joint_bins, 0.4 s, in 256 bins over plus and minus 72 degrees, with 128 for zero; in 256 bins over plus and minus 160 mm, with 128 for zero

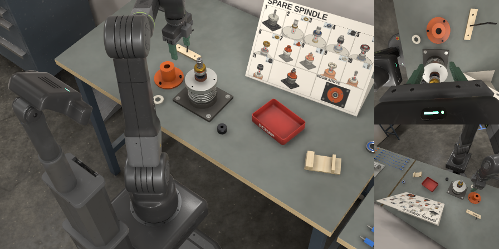R joints -36 22 82 0 76 118, 468 212 199, 0 -1 -100, 99 13 0, 66. Torso joints 421. Base. Camera -405 -671 1349, 43 45 -78, 64 -77 -9

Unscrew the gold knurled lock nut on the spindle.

139 120 129 129 136 185 152 128 128 128 128
